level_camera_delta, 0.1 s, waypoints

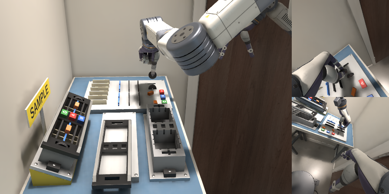R 360 333 1071, 9 98 -18, -97 13 20, 96, tips 15 -12 123, 21 106 124, 4 106 125, -13 107 122, -28 104 102. L 31 396 1053, 0 100 0, 5 0 -100, 0, tips 15 -37 124, 16 -55 126, 6 -45 63, -10 -43 56, -22 -42 51. Base. Camera 470, 0 44 90, 100 -1 0

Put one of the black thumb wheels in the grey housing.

R500501500500501500500 L502498476500500500500t501487495i502513495m500500500r500500500l500500500 B500500500
